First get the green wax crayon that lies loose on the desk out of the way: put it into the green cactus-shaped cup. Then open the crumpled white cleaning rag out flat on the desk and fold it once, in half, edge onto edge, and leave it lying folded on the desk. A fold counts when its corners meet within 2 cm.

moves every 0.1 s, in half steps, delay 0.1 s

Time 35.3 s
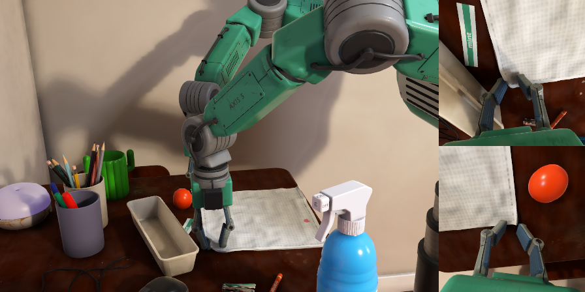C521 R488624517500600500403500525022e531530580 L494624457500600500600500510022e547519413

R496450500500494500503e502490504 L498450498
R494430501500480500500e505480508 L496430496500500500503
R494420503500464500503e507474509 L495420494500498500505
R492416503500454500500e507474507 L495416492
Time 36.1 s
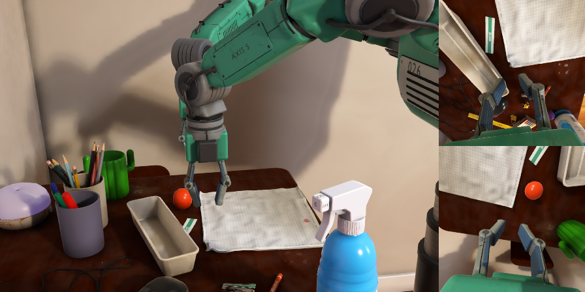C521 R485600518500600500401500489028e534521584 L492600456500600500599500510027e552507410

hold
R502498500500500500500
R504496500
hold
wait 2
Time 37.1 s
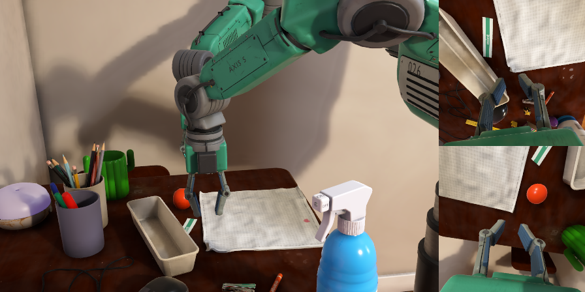C521 R486608516500600500400500491028e533524582 L492608458500600500600500509027e551510412

R509568483 L501568514500504502500
R507564487500502502500e490546481 L501564512
R504550494 L501548508
R504532498 L502530502502500500500
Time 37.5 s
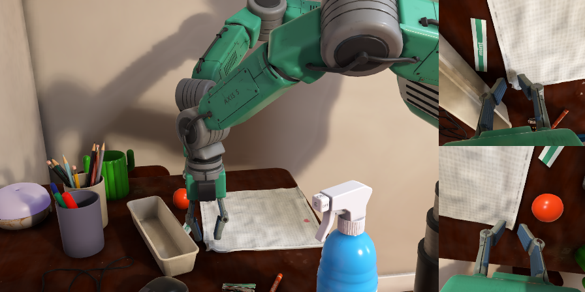C521 R487623513500600500400500493025e531532577 L491623461500600500600500507024e546520416

R502510500 L502512498
hold
L502504498
R502504500500500500475 L502502498500500500475
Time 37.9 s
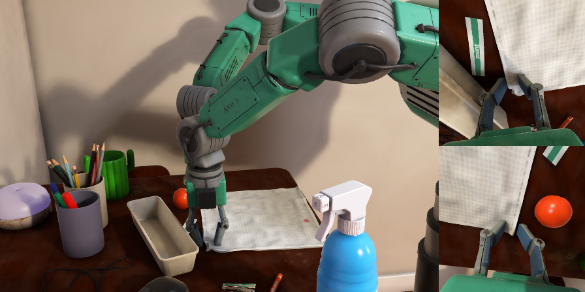C521 R487625513500600500400500493025e530534577 L491625461500600501600500507024e546523416

hold
L500502498
hold
hold
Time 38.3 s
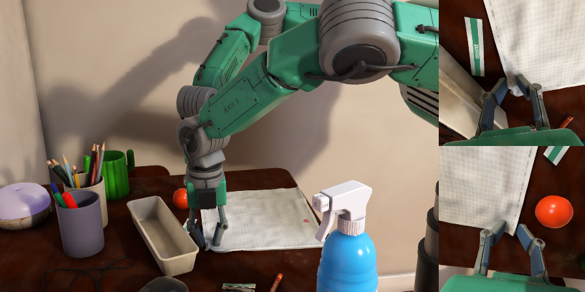C521 R487625513500600500400500493024e530534577 L491625461500600501600500507008e546523416

hold
hold
hold
hold
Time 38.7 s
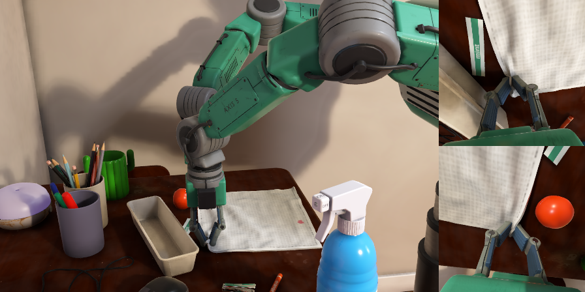C521 R487626513500600500400500493004e530534577 L491625461500600501600500507003e546523416

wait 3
Le496514498
Le495522488
Le496526482
R508488499 L508492499
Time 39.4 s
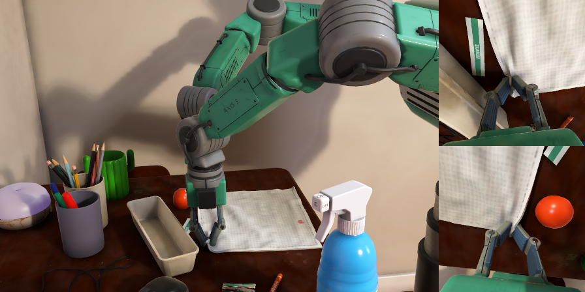C521 R487626513500600500400500493004e530534577 L491625461500600501600500507003e545524415

R520464500 L522468500
R534442501500500502500 L536444501498500502500
R548432504499500506500e512454525 L548432500499500506500
R556438505499500510500e516452529 L556436501499500510500
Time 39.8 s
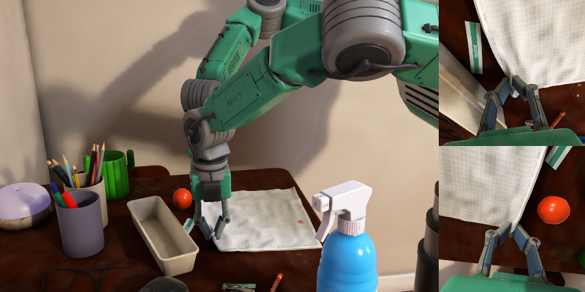C521 R491620513499600500400499493004e531529579 L495620461500600500600500507003e547519412

R564446503499498516500e520448530 L564446503499498516500
R572454504498498522500e524442526 L574454506498498522500
R580462505498500526500e524442520 L582462505498500526500e550410528
R582472503498500528500e523448508 L584472505496500528500e556410555
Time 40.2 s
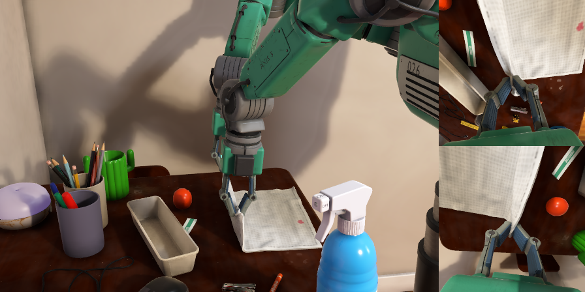C521 R503609514488599499401488492004e536517586 L507609462488599500599512508003e556500411

R582486503498500528500e518458498 L582486505495500530500e561418589
R578500505498500528500e511472487 L580500503498500528500e554440595
R574512506498502526500e500488476 L576510502498500526500e529472563
R566518504500500524500e491502467 L570518502498500524500e498504524
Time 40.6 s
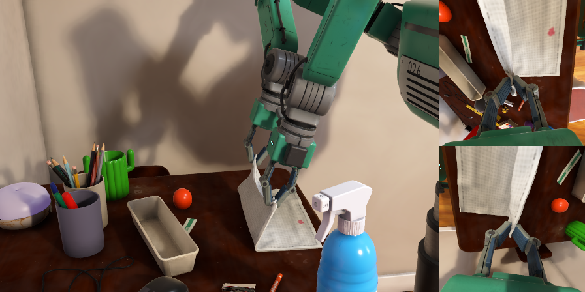C521 R520606515467595497406467493004e540507586 L524606462467594497594533507003e569483427

R562526501500500524500e483518460 L562526501498500524500
R558532499498500522500 L556532503500498522500
R550538500498500520500 L550538504500498520500
R538536501499500516500 L540536503501500516500
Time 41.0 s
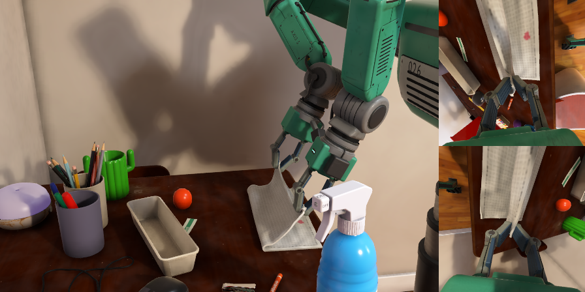C521 R533611516452587496413452493004e538510578 L538611463452588496588548506003e566486430

R522522500 L522522502499500510500
L508506499500500504500
hold
hold
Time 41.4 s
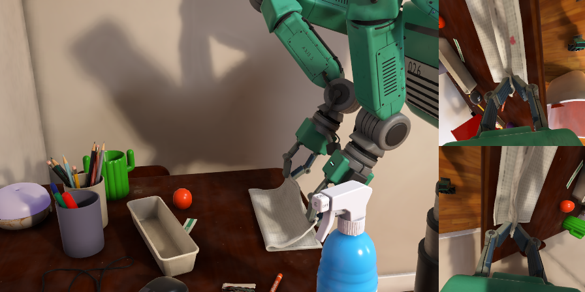C521 R538617516446584496416446493004e535515572 L543617463446584496584555507003e560494434

R500498500500500502500
hold
hold
hold
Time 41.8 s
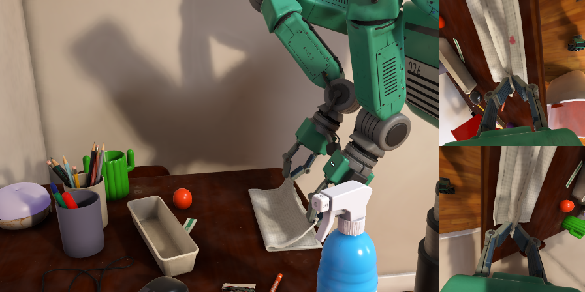C521 R538617516445583496417445493004e534515572 L543617463446584496584555507003e560494434

hold
hold
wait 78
R502498498 L502500500
R504510496500502502500 L502510496500500502500
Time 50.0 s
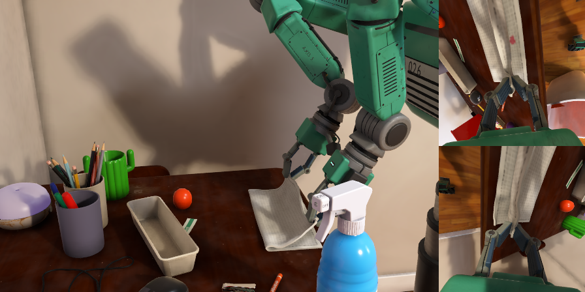C521 R538617516445584496417445493004e534515572 L543617463446584496584555507003e560494434

R504522494500502504500 L503522492500500504500
R505528492 L501530488500502504500
R503526490500500504500 L501528488500502504500
R504514494 L503516492500500504500
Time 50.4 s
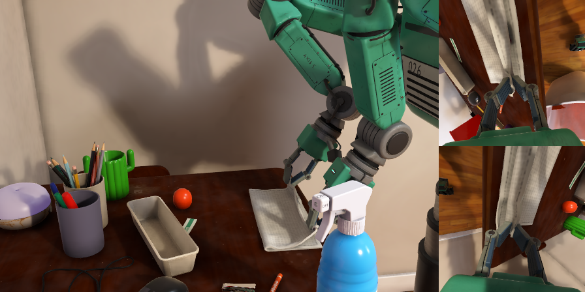C521 R538621515444583496418444494004e533519568 L543621462444583496583556506003e557499434

R504504498500500502510 L504502498500500502513
hold
hold
L500498498
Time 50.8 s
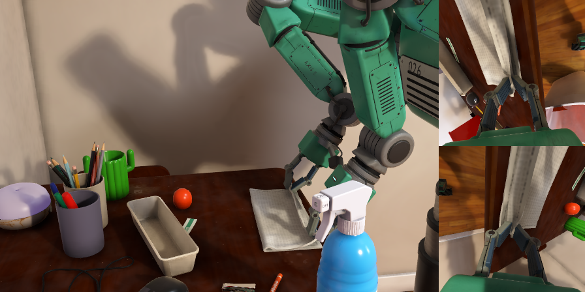C521 R539623514443582496418443494004e532522566 L543623461443582496582557506009e555501435

hold
hold
hold
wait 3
R518486500 L520486500
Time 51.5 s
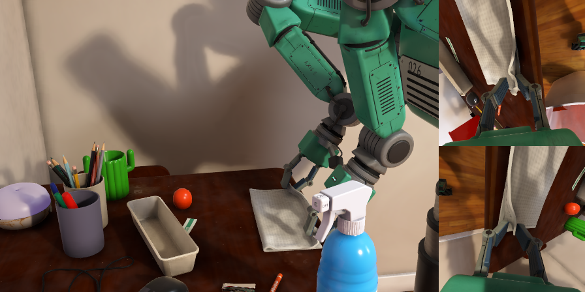C521 R539623514443582496418443494016e532522566 L543623461443582496582557506016e555501435

R534472503500500496506 L536472499500500498506
R535450511502500482500e515454541 L535452493502500482500
R523436518503500468514e527432583 L525438486503498466514
R509440515503500466500e533436585 L513440487503500466500
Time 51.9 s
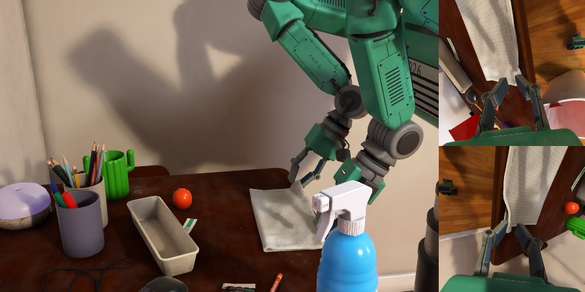C521 R544618515447585497415447494019e534517568 L548618461447585496585553506016e559495433

R503454510502500472500 L507452491502500472500
R499462508502500476500 L501462488502500476500e565440512
R497462510502500478500 L499462488502500478500e567442534
R497462510502500478510 L499462490502500478510e556456521
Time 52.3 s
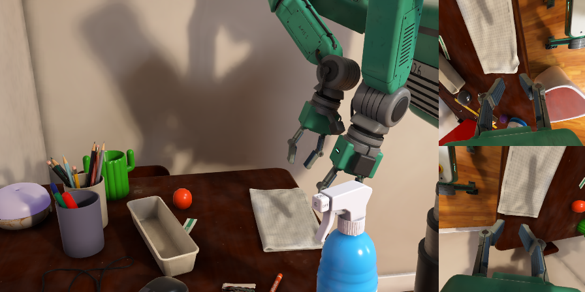C521 R545608518466594498406466493030e540506583 L550608458466594497594534507030e573478428

R495454512502500478500 L493454491504500478500e525478444
R491444511502500476500 L489444487504500478500e493506365
R487436511502500476510 L492440479502500474510
R483426513502500474500 L490430473502500472500
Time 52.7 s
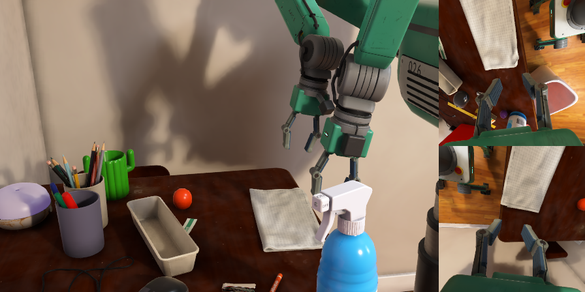C521 R543599521481598499402481493040e545502593 L548598456481598499598519507040e580473418

R478414518502500472500e524500552 L484416473502500472500
R485430515502500478500e515506537 L488432481502500478500
R493468507 L497468492
hold
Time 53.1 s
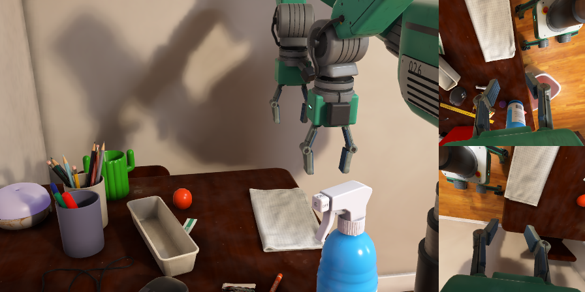C521 R539583524499600499400499493050e551500603 L544584451498600501600502508050e581478393

hold
R504498500
hold
hold
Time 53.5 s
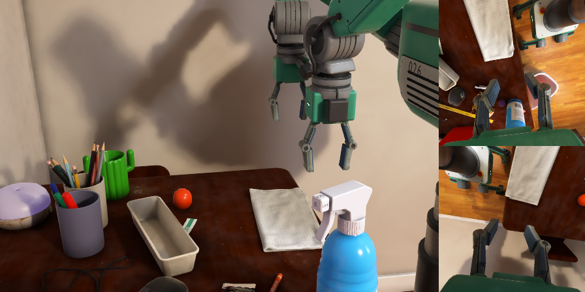C521 R539583524500600500400500493050e551500603 L545583451500600501600500508050e581479392

R502498500 L502498500
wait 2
R504524500499502510492 L485510537500500496486
R504548498498502518484 L470524574501500494472
R502560500496502522500 L462532595499502492500
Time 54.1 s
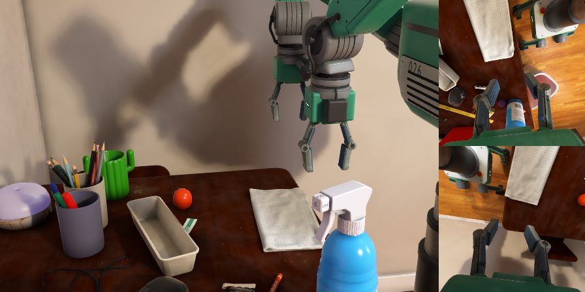C521 R539585524498600500400498494050e551500603 L544584454501600501600499508050e578479395

R502558500496502524477e484508479 L462532595501500494460
R506556499496502524500e478516474 L466532591502500494500
R506554497498502522473e475520468 L469534588502500496469
R504552494498502518500 L471538582502500496500
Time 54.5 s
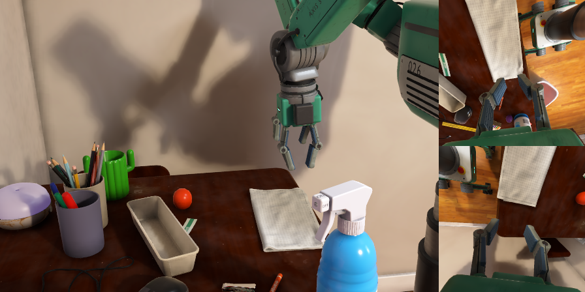C521 R539598524482598498402481495043e547502598 L536591473506600501600494507012e565487412

R502548494497502516500 L475542580502500496495e454560566
R504542494497500512500 L480548575502500496500
R502538494499500508500 L484552569502500496500
R503536492499500506500 L487552565502500496500
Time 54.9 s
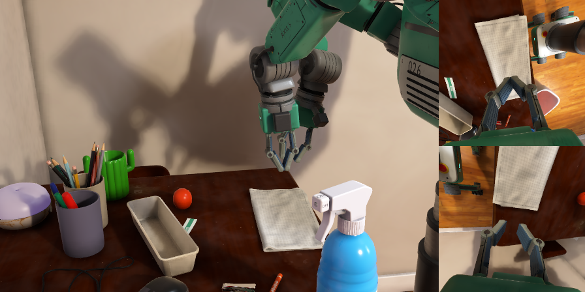C521 R540609523471596497404471497023e542507592 L530601490510599501599490507000e556498427

R503534492499500506500 L489552563
R502534494499500506500 L491554563500500498500
R502532494 L491552557500500498500
R502518496500500502500 L495532536
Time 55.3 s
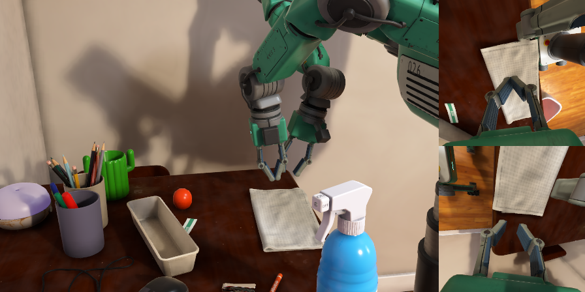C521 R540617522467594497406467497024e538512586 L527612504513599501599487507000e551511440

R502504496 L499510512
hold
L502496496
hold
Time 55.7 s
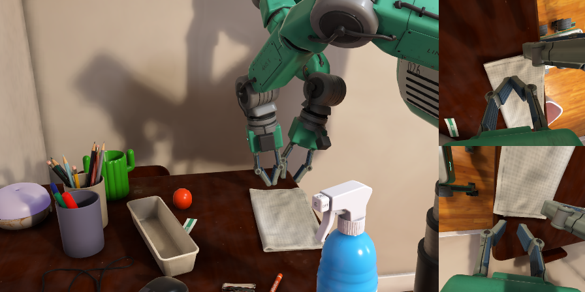C521 R540619522466594496406466497023e536515585 L526617509514599501599486507000e551516445

hold
hold
R500496498 L500496496
hold
hold
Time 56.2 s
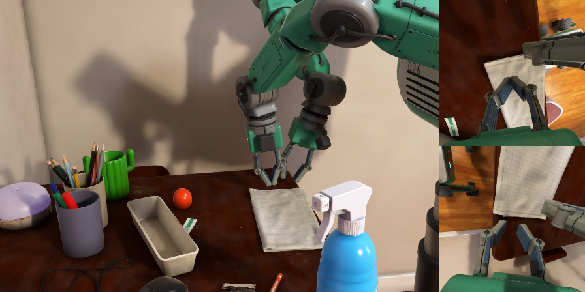C521 R540619521466594496406466497023e536515585 L526617509514599501599486507000e551515445

hold
R494506496504490500500 L504514500
R487514491506482501500 L506530501
R489516491506484501500e495514490 L506532501
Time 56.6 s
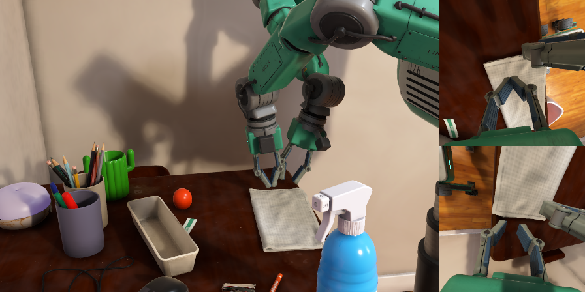C521 R539620521466594496406466492023e536515584 L526619509514599501599486507000e550516445

R497512494 L502522500
R502510496 L502516500
R502508498 L502512498
R502506498 L502506498
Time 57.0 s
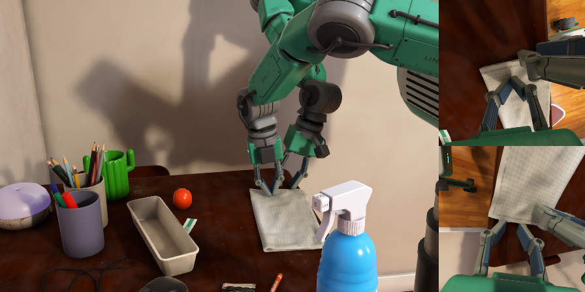C521 R537624520466594496407466487023e535517582 L527624509514599501599486507000e550520446

hold
hold
hold
L498498498
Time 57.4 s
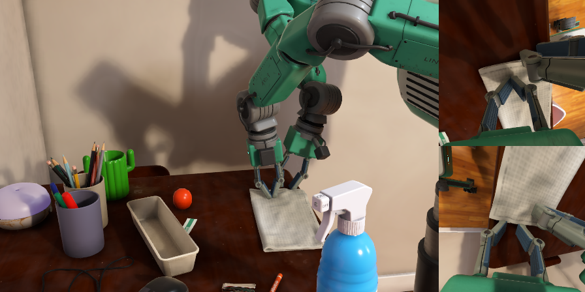C521 R538624520466594496407466487022e535518582 L527625509514599501599486507000e549521447

L492498497
L490498497
L490498497
hold
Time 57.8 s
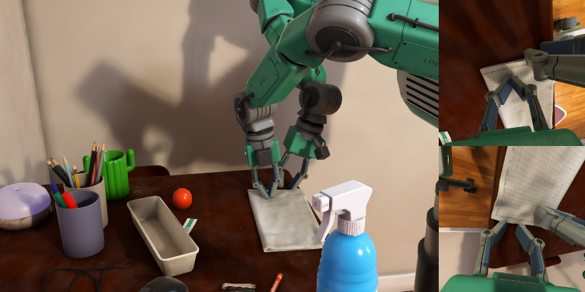C521 R538624520467594496407466487022e535518582 L525625509514599501599486507000e549521447

hold
hold
L498498498
L494498498
hold
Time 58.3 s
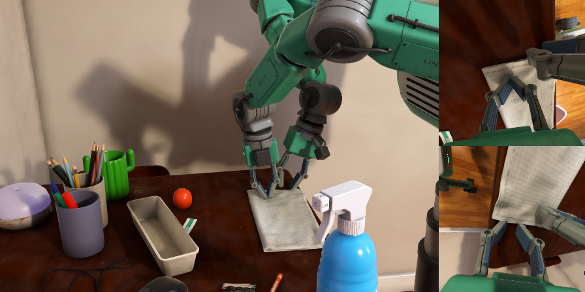C521 R538624520466594496407466487022e535518582 L524625509514599501599486507000e549522447

hold
hold
R502478502 L502476496e497496488
R502456504500500500503 L503452490502500500510e502476480
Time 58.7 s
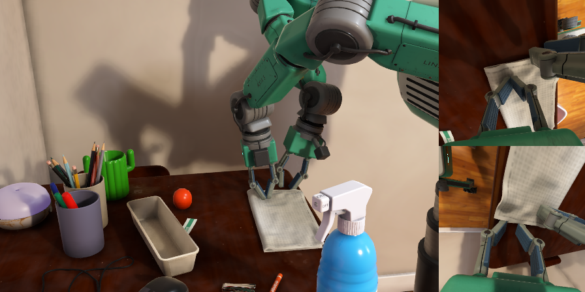C521 R538624520466594496407466487022e535518582 L523625509514599501599486507000e549522447

R503438508501502494500 L510430473502500504509e509448467
R507432511501504488508 L520420456499500506517
R507428513501504486500 L523416440499500506500
R507430513501504484514e536458547 L526420430498500506528
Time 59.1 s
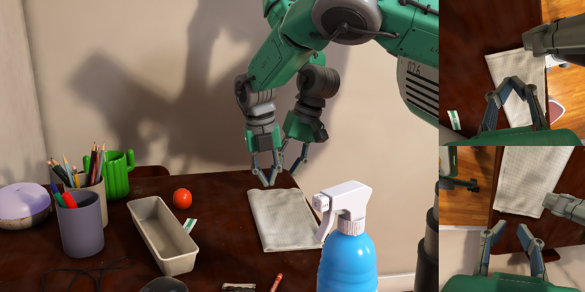C521 R538613522470595497405470488023e540508587 L525613504511599502599488507000e551511440

R503430512502504482500e534468549 L529424420497500508500
R501430512502504480506e532476547 L533428412497500508539
R499428510502504478500e531480543 L536432407499500506500
R501428510504502478507e525490538 L536436403499500506527
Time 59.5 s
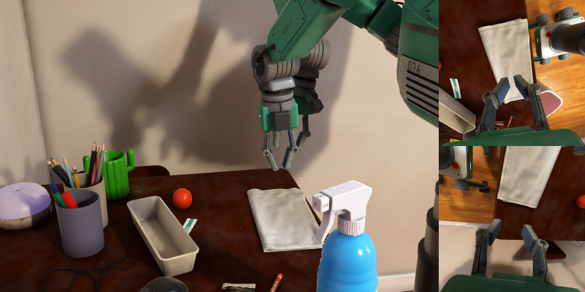C521 R538599525482598498402482491044e548500597 L530597488505600501600494507023e559494425

R501428508504502478500e519496534 L536438401498500506500
R501434508502502480500 L536442409498500506500
R501458506501502486500 L523462442
L508484475
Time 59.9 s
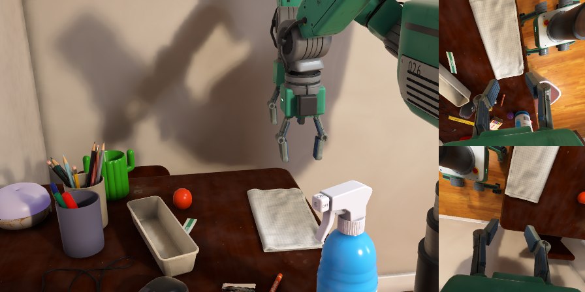C521 R538585527497600499400497492051e553498604 L538585469500600501600500507050e571481407

R500498500 L500498496
hold
hold
hold
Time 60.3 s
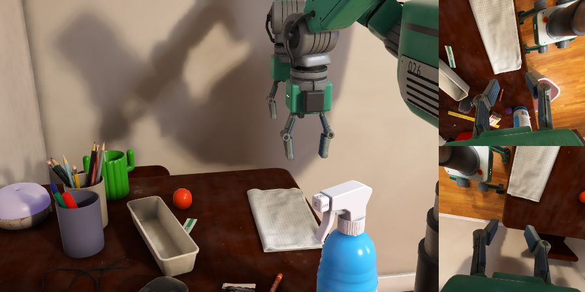C521 R538583527500600500400500492051e553498605 L538583466500600500600500507050e573480405

hold
hold
hold
hold
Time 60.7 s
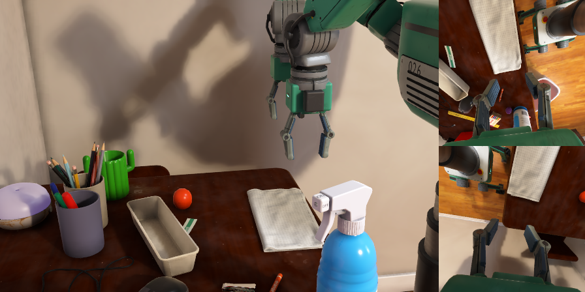C521 R538583527500600500400500492051e553498605 L538583466501600500600499507050e573480405

hold
hold
hold
hold
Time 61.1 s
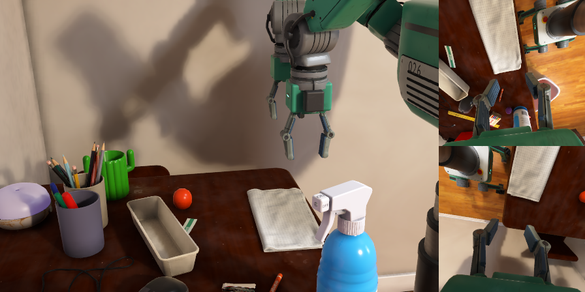C521 R538583527500600500400500492051e553498605 L538583466501600500600499507050e573480405

done
